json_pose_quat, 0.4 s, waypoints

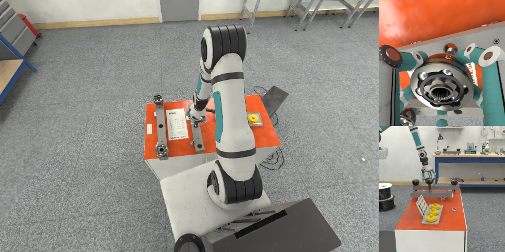R 551 -93 201, 22 -4 -97, -12 99 -7, 74, tips 0 -44 146, 43 -15 146, 27 38 147, -26 36 147, -43 -13 146. Base. Camera 9 162 1062, 49 -18 -85, -35 -94 0
{"arm": {"position": [0.551, -0.093, 0.201], "rotation": [0.111, -0.063, 0.992, -0.027], "gripper": 0.074, "thumb": [0.000, -0.044, 0.146], "index": [0.043, -0.015, 0.146], "middle": [0.027, 0.038, 0.147], "ring": [-0.026, 0.036, 0.147], "little": [-0.043, -0.013, 0.146]}, "base": [0.000, 0.000, 0.000]}

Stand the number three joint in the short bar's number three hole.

{"arm": {"position": [0.476, -0.076, 0.244], "rotation": [0.111, -0.067, 0.991, -0.027], "gripper": 0.059, "thumb": [0.000, -0.017, 0.135], "index": [0.004, 0.001, 0.127], "middle": [0.001, 0.002, 0.127], "ring": [-0.001, 0.001, 0.126], "little": [-0.003, -0.001, 0.127]}}
